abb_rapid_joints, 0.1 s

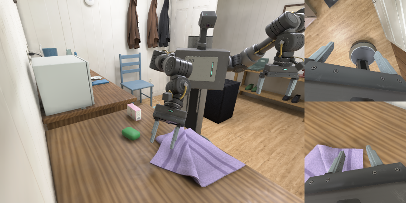R joints 100 2 -104 34 -60 -17 -56, 845 -181 900, 68 -19 -71, -12 -98 15, 58. L joints 138 28 -127 95 -76 40 149, 527 279 997, 0 0 -100, 0 -100 0, 110. Torso joints 558. Camera 1284 -142 1238, -91 -15 -40, -17 99 1
T_ROB_R: MoveAbsJ [99.8,1.6,-103.8,33.9,-60.1,-16.8,-55.7], vmax, fine, tool0;
T_ROB_R: g_MoveTo 57.7;
T_ROB_L: MoveAbsJ [138.2,27.7,-127.1,95.5,-75.7,40.1,148.9], vmax, fine, tool0;
T_ROB_L: g_MoveTo 110.0;
Set_torso [557.6];

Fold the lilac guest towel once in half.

T_ROB_R: MoveAbsJ [97.9,-3.6,-102.9,20.2,-58.1,-14.1,-57.9], vmax, fine, tool0;
T_ROB_L: MoveAbsJ [138.1,27.7,-127.1,95.4,-75.7,40.1,148.8], vmax, fine, tool0;
